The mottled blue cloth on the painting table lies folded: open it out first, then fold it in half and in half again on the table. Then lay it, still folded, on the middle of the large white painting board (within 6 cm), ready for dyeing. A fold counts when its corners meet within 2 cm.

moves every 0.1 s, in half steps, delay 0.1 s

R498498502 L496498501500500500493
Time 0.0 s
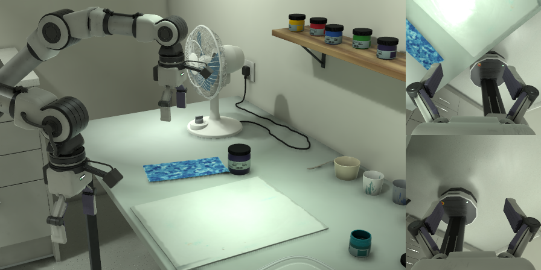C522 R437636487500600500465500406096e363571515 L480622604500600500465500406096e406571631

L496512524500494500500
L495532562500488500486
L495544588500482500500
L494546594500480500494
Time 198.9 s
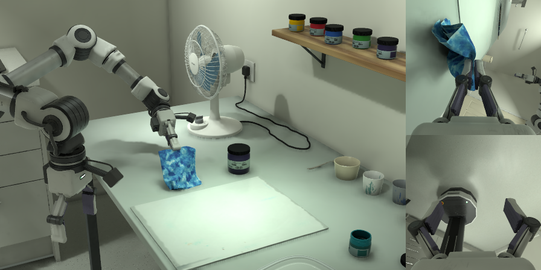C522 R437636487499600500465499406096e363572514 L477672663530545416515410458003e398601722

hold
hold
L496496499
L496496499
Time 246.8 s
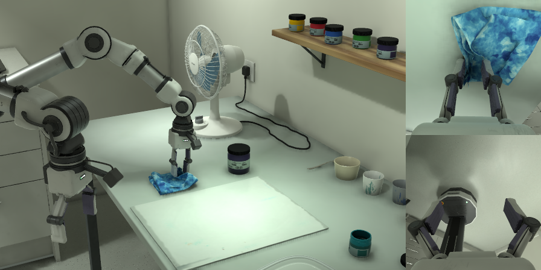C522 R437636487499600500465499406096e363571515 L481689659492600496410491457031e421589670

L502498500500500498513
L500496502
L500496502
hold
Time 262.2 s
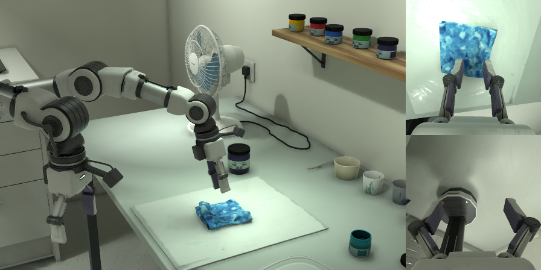C522 R437636487499600500465499406096e363571515 L510671597523597491541482411032e423605627

L461488526503500509522
L425478548507500517540
L409468557509502520540
L409470557508502522540
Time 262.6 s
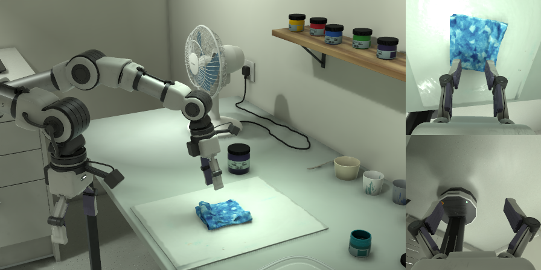C522 R437637487499600500465499406096e363571515 L506670601519598493542485411040e420595630

L411474555508500524523
L418476551508500522500
L447484533507500516500
L479492515
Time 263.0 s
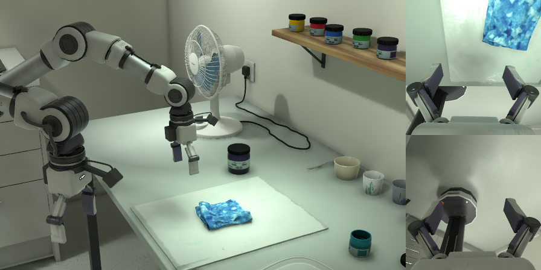C522 R437636487499600500465500406096e363571515 L485664613503600498543497410096e413578636

hold
hold
hold
hold
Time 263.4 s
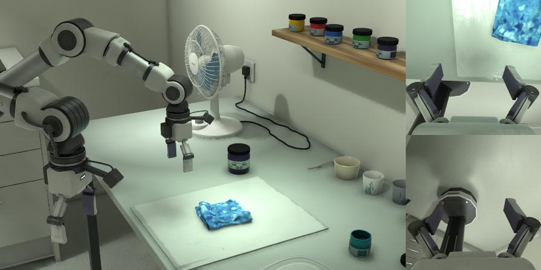C522 R437637487499600500465499406096e363571515 L483664615500600500543500410096e413577637

hold
L500498500
hold
L498498500
hold
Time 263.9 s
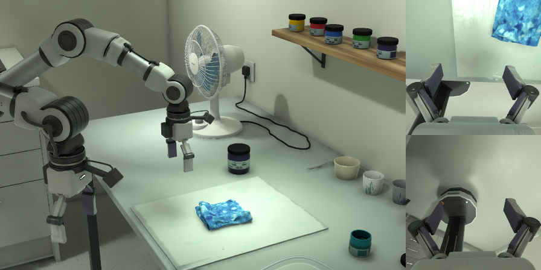C522 R437636487500600500465499406096e363571515 L483663615500600500543500410096e413578637

hold
hold
hold
hold
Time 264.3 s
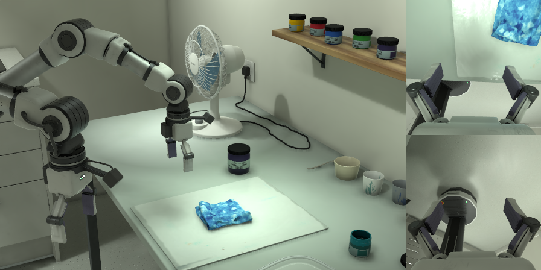C522 R437636487499600500465499406096e363571515 L483663615500600500543500410096e413578637

hold
hold
hold
hold
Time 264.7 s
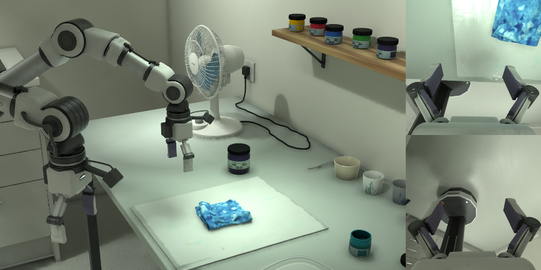C522 R437636487499600500465499406096e363571515 L483663615500600500543500410096e413578637

done
